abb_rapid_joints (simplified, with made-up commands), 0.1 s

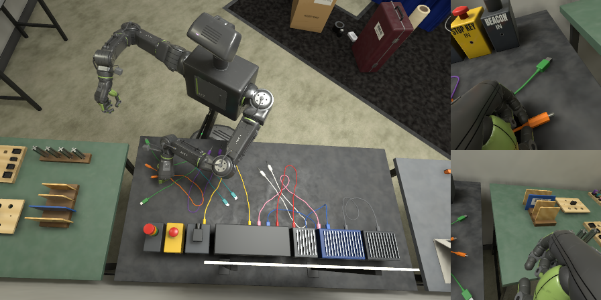R joints -46 74 67 129 91 -69 38, 361 -348 230, 4 38 -92, 100 -7 1, 4, tips 17 33 106, 18 61 108, 6 44 74, -10 40 66, -21 39 59. L joints 72 4 -101 92 31 -93 144, 485 -65 4, 25 -28 -93, -75 -66 0, 0, tips 18 -35 106, 19 -53 108, 7 -43 70, -10 -40 62, -21 -39 56. Torso joints 409. Base. Camera 677 361 1258, -37 -16 -92, -52 86 6
T_ROB_R: MoveAbsJ [-45.7,74.3,66.5,129.2,90.8,-69.3,37.8], v10, fine, tool0;
T_ROB_R: g_MoveTo 3.9;
T_ROB_R: Set_thumb [17.2,33.3,106.4];
T_ROB_R: Set_index [18.1,60.9,107.9];
T_ROB_R: Set_middle [6.3,43.6,74.1];
T_ROB_R: Set_ring [-9.8,40.1,66.0];
T_ROB_R: Set_little [-21.5,39.2,59.4];
T_ROB_L: MoveAbsJ [71.7,3.8,-101.4,92.3,30.8,-92.6,144.4], v10, fine, tool0;
T_ROB_L: g_MoveTo 0.0;
T_ROB_L: Set_thumb [17.6,-35.4,106.2];
T_ROB_L: Set_index [19.0,-52.7,107.8];
T_ROB_L: Set_middle [6.5,-43.4,69.8];
T_ROB_L: Set_ring [-9.8,-39.7,62.2];
T_ROB_L: Set_little [-20.7,-39.3,56.1];
Set_torso [409.3];
Set_base [0.0,0.0,0.0];

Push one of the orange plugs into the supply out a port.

T_ROB_R: MoveAbsJ [-45.7,74.2,66.5,129.2,90.8,-69.3,37.9], v10, fine, tool0;
T_ROB_R: Set_thumb [17.2,33.2,106.4];
T_ROB_R: Set_index [18.0,61.0,108.0];
T_ROB_R: Set_middle [6.2,43.6,74.0];
T_ROB_R: Set_ring [-9.9,40.3,65.5];
T_ROB_R: Set_little [-21.3,39.2,59.5];
T_ROB_L: MoveAbsJ [73.9,5.3,-98.8,96.1,32.8,-95.7,143.1], v200, fine, tool0;
T_ROB_L: Set_thumb [17.7,-39.5,104.1];
T_ROB_L: Set_index [20.0,-48.8,105.6];
T_ROB_L: Set_middle [6.5,-43.4,66.8];
T_ROB_L: Set_ring [-9.9,-39.7,59.2];
T_ROB_L: Set_little [-20.2,-40.1,54.3];
Set_base [-0.1,0.2,0.0];
